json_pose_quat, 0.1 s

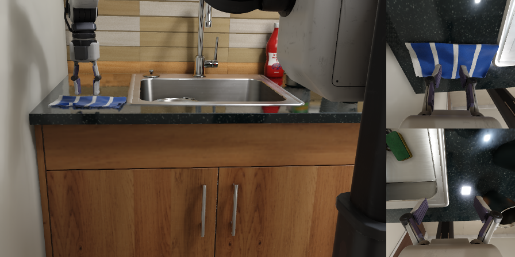R 661 -97 259, 0 0 -100, 0 -100 0, 96. L 591 560 211, 0 -1 -100, -13 -99 1, 40. Camera -614 392 469, 95 -11 -30, -11 -99 3
{"right": {"position": [0.661, -0.097, 0.259], "rotation": [0.001, 1.000, 0.000, -0.001], "gripper": 0.096}, "left": {"position": [0.591, 0.560, 0.211], "rotation": [0.004, 0.998, -0.067, -0.002], "gripper": 0.040}}

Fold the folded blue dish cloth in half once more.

{"right": {"rotation": [0.000, 1.000, 0.000, 0.000]}, "left": {"position": [0.592, 0.562, 0.194], "rotation": [0.004, 0.998, -0.064, 0.000]}}
